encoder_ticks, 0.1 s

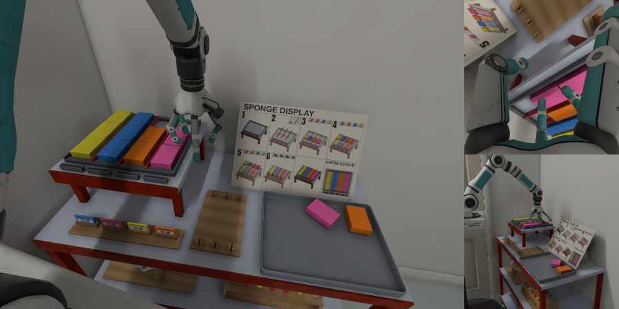R joints -9 30 101 1 48 -89, 600 89 223, 1 1 -100, -14 99 1, 79, tips 0 -48 146, 111 -36 131, 28 38 146, -28 39 146, -113 -36 129. Torso joints 759. Base. Camera 99 -156 596, 76 20 -62, 29 -96 5
1945,2393,3193,2056,2598,1032,79,0,-48,146,111,-36,131,28,38,146,-28,39,146,-113,-36,129,759,0,0,2048

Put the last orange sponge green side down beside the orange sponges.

2002,2389,3205,2052,2588,980,79,0,-48,146,112,-37,129,28,39,146,-28,39,146,-113,-36,129,759,0,0,2048
